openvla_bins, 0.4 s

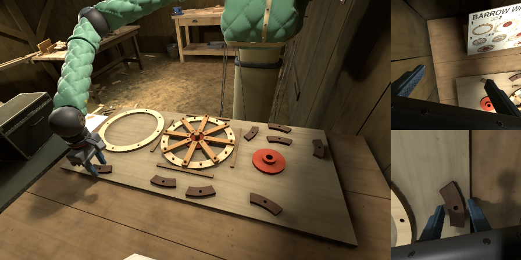R -349 135 662, 9 76 65, -15 65 -74, 43. L 280 34 78, 3 87 49, -78 -29 55, 110. Camera 531, -9 -76 -64

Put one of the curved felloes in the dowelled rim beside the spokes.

129 131 130 127 128 128 6 128 128 128 128 128 128 255
